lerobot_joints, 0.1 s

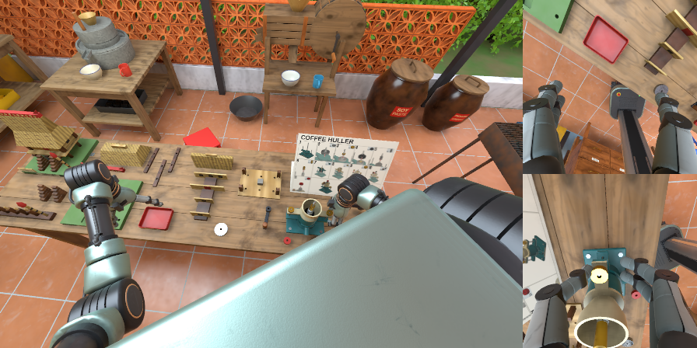R joints -31 41 105 36 -71 -138, 261 -418 897, 0 -1 -100, -85 52 0, 38, tips 0 -33 147, 12 23 147, -12 22 146. L joints 24 0 79 0 -103 90, 544 235 1012, 0 0 -100, 0 -100 0, 126, tips 0 75 145, 12 -74 147, -12 -74 147. Torso joints 933. Base. Head -26 57. Camera 114 -34 1680, 48 -23 -84, -44 -90 0
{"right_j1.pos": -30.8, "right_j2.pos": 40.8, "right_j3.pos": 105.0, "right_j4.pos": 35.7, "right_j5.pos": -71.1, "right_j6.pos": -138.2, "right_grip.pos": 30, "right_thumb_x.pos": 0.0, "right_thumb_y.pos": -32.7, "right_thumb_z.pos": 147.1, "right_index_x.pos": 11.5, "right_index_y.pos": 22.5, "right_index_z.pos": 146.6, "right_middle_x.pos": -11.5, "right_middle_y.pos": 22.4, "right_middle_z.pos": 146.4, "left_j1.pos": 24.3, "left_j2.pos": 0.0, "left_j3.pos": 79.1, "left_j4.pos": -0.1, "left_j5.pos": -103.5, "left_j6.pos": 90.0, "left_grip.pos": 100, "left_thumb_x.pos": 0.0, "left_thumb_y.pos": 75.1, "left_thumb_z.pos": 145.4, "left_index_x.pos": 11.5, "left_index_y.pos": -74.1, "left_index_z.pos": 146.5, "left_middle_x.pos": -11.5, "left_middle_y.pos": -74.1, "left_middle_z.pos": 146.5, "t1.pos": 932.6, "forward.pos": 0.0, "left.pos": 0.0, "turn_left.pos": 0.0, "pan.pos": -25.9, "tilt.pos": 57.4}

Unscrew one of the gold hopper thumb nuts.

{"right_j1.pos": -25.9, "right_j2.pos": 35.6, "right_j3.pos": 104.4, "right_j4.pos": 32.7, "right_j5.pos": -76.2, "right_j6.pos": -140.4, "right_grip.pos": 23, "right_thumb_x.pos": 0.0, "right_thumb_y.pos": -23.0, "right_thumb_z.pos": 145.6, "right_index_x.pos": 11.5, "right_index_y.pos": 23.3, "right_index_z.pos": 146.4, "right_middle_x.pos": -11.5, "right_middle_y.pos": 22.9, "right_middle_z.pos": 146.3, "left_j1.pos": 24.3, "left_j2.pos": 0.1, "left_j3.pos": 79.1, "left_j4.pos": 0.1, "left_j5.pos": -103.4, "left_j6.pos": 90.0, "left_grip.pos": 100, "left_thumb_x.pos": 0.0, "left_thumb_y.pos": 75.2, "left_thumb_z.pos": 145.4, "left_index_x.pos": 11.5, "left_index_y.pos": -74.1, "left_index_z.pos": 146.5, "left_middle_x.pos": -11.5, "left_middle_y.pos": -74.1, "left_middle_z.pos": 146.5, "t1.pos": 932.5, "forward.pos": 0.0, "left.pos": -0.1, "turn_left.pos": 0.0, "pan.pos": -25.8, "tilt.pos": 57.4}
